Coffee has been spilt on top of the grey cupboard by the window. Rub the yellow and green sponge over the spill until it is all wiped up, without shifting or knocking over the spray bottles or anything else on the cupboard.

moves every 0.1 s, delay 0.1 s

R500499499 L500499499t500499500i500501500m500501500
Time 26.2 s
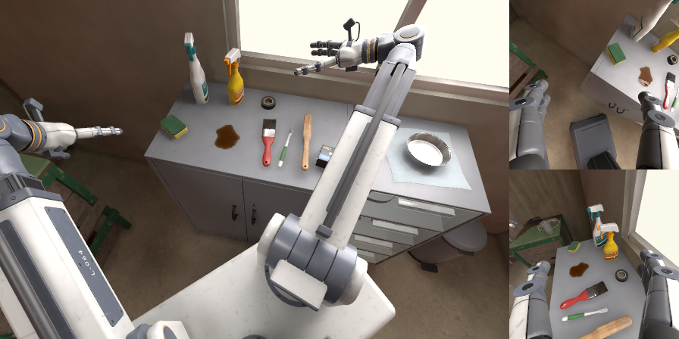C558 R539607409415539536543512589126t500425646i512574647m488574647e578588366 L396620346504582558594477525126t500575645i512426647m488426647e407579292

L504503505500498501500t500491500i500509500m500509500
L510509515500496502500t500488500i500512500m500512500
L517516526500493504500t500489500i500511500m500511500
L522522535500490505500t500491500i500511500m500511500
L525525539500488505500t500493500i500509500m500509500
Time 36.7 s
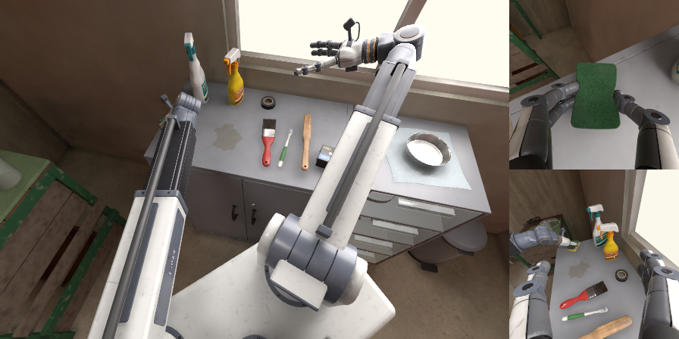C558 R539607409415539535543513589126t500425646i512574647m488574647e578588366 L421675410454577543568500573047t500534646i512470647m488469647e451624358

hold
hold
hold
Lt500497500i500501500m500502500
Lt500502500i500495500m500496500
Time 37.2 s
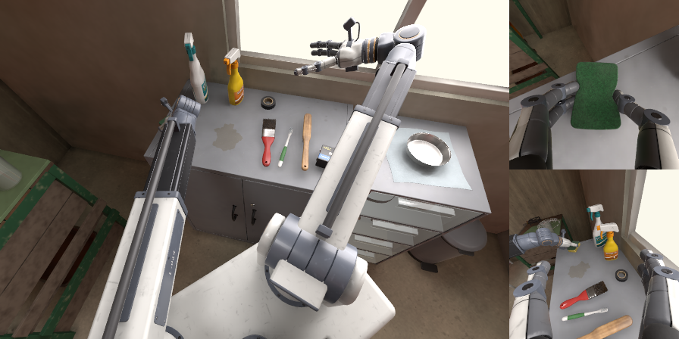C558 R539607409415539535543513589126t500425646i512574647m488574647e578588366 L420676410453577543568500574047t500534646i512470647m488469647e450626358

Lt500508500i500489500m500490500
Lt500509499i500488499m500489499
Lt500508499i500489499m500491499
Lt500506499i500495500m500495500
Lt500502500i500498500m500498500
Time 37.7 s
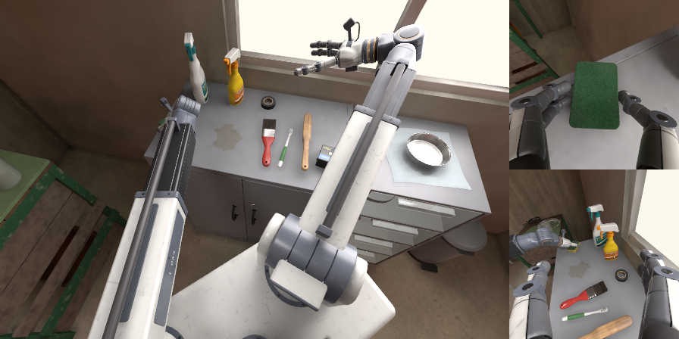C558 R539607409415539535543513589126t500425646i512574647m488574647e578588366 L420676410453577543568500574069t500544646i512458646m488457646e450626358

hold
L501493499t500507500i500492500m500492500
L502484497t500516500i500483500m500484500
L504473493t500517500i500482500m500483500
L507464487
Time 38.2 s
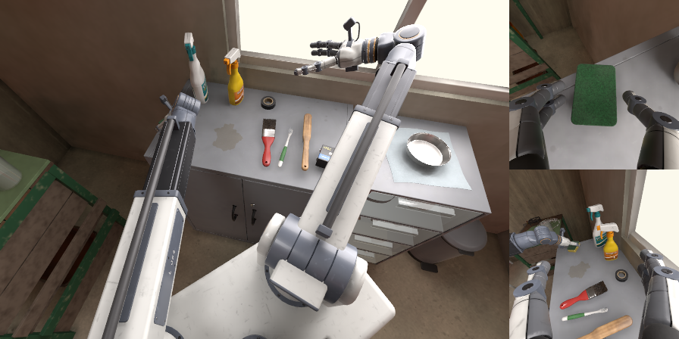C558 R539607409415539535543513589126t500425646i512574647m488574647e578588366 L421672409453577543568500574092t500555646i512446647m488446647e451624358

L510461481
L513463475
L515467472
L515470470
L512475472
